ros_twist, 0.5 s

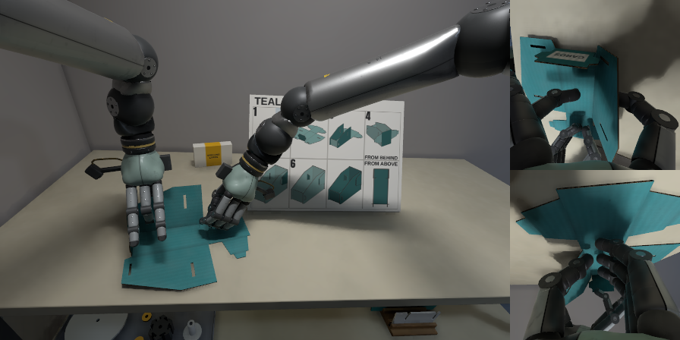R 557 94 32, -2 58 -82, -100 -4 0, 3, tips 0 -11 145, 23 9 147, 0 10 147, -23 10 147. L 579 221 50, -18 0 -98, 98 3 -18, 36, tips 0 28 129, 23 -102 130, 0 -26 130, -23 -103 129. Base. Camera 149 141 409, 81 -28 -52, -30 -95 6

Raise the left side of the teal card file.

right_twist: {linear: {x: 0.000, y: 0.000, z: 0.000}, angular: {x: 0.00, y: 0.00, z: 0.00}}
right_gripper: {position: 0.003}
right_thumb: {thumb_x: 0.000, thumb_y: 0.000, thumb_z: 0.000}
right_index: {index_x: 0.000, index_y: 0.002, index_z: 0.000}
right_middle: {middle_x: 0.000, middle_y: 0.000, middle_z: 0.000}
right_ring: {ring_x: 0.000, ring_y: 0.000, ring_z: 0.000}
left_twist: {linear: {x: -0.010, y: -0.002, z: -0.007}, angular: {x: 0.00, y: 0.00, z: 0.00}}
left_gripper: {position: 0.035}
left_thumb: {thumb_x: 0.000, thumb_y: 0.000, thumb_z: 0.000}
left_index: {index_x: 0.000, index_y: 0.000, index_z: 0.000}
left_middle: {middle_x: 0.000, middle_y: 0.000, middle_z: 0.000}
left_ring: {ring_x: 0.000, ring_y: 0.000, ring_z: 0.000}
cmd_vel: {linear: {x: 0.000, y: 0.000}, angular: {z: 0.000}}
